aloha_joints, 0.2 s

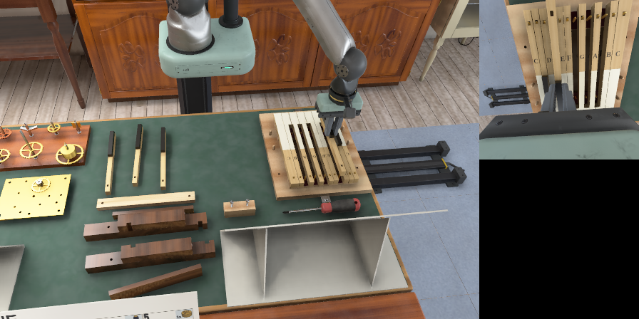R joints -38 43 3 87 -4 50 42, 497 373 92, 2 -1 -100, -1 -100 1, 11. Torso joints 495. Base. Camera 1243 6 891, -64 9 -76, 12 99 2
[-0.658, 0.753, 0.049, 1.513, -0.065, 0.869, 0.742, 0.10, 0.495, 0.000, 0.000, 0.000]

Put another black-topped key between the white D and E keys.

[-0.660, 0.764, 0.049, 1.515, -0.064, 0.854, 0.744, 0.00, 0.495, 0.000, 0.000, 0.000]
